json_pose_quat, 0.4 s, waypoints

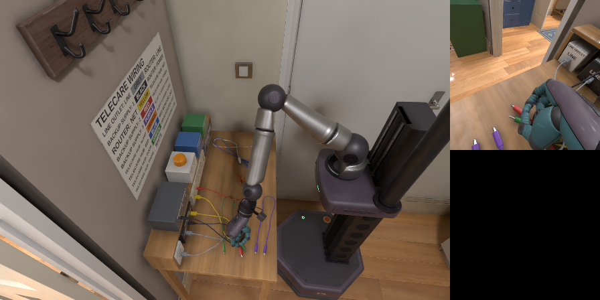R 440 278 840, -28 25 -93, 81 58 -9, 0, tips 17 41 106, 19 51 107, 6 45 63, -10 43 56, -22 42 51. Base. Camera 394 685 1845, 14 -67 -73, -99 -13 -6
{"arm": {"position": [0.440, 0.278, 0.840], "rotation": [0.187, -0.458, -0.868, -0.047], "gripper": 0.000, "thumb": [0.017, 0.041, 0.106], "index": [0.019, 0.051, 0.107], "middle": [0.006, 0.045, 0.063], "ring": [-0.010, 0.043, 0.056], "little": [-0.022, 0.042, 0.051]}, "base": [0.000, 0.000, 0.000]}

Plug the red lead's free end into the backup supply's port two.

{"arm": {"position": [0.449, 0.282, 0.835], "rotation": [0.158, -0.551, -0.814, -0.094], "gripper": 0.005, "thumb": [0.018, 0.030, 0.108], "index": [0.018, 0.064, 0.108], "middle": [0.006, 0.043, 0.071], "ring": [-0.010, 0.041, 0.062], "little": [-0.021, 0.039, 0.058]}}
